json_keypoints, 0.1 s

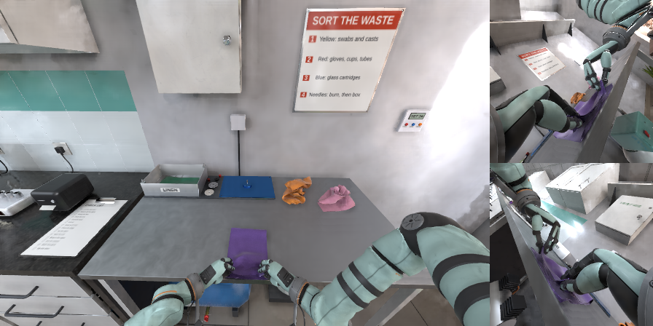R 402 -46 23, 47 49 -74, 52 52 68, 0, tips 13 32 106, 20 41 105, 7 40 106. L 404 55 24, 47 -49 -73, -51 53 -68, 0, tips 12 -32 105, 16 -42 105, 3 -40 106. Base. Head 1 27. Camera 108 2 600, 87 2 -50, 2 -100 0
{"right": {"points": [345.5, -104.4, 111.0, 396.6, -51.3, 15.8, 407.0, -40.8, 29.3], "thumb": [12.8, 31.7, 105.7], "index": [19.6, 41.3, 105.3], "middle": [6.7, 40.4, 106.5]}, "left": {"points": [347.2, 113.6, 111.8, 398.7, 60.2, 17.0, 408.9, 49.6, 30.6], "thumb": [12.3, -31.8, 105.3], "index": [15.6, -41.8, 105.2], "middle": [3.1, -39.8, 106.3]}, "base": [0.0, 0.0, 0.000], "head": [0.025, 0.473]}

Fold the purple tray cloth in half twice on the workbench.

{"right": {"points": [345.5, -103.9, 110.8, 396.6, -50.7, 15.6, 407.0, -40.3, 29.1], "thumb": [15.3, 54.4, 96.6], "index": [16.2, 29.2, 100.0], "middle": [4.0, 32.1, 101.5]}, "left": {"points": [347.2, 112.3, 112.8, 398.7, 58.8, 18.0, 408.9, 48.2, 31.6], "thumb": [14.7, -52.2, 97.4], "index": [16.5, -28.9, 100.0], "middle": [4.1, -32.9, 102.0]}, "base": [-0.1, 0.0, 0.000], "head": [0.027, 0.474]}
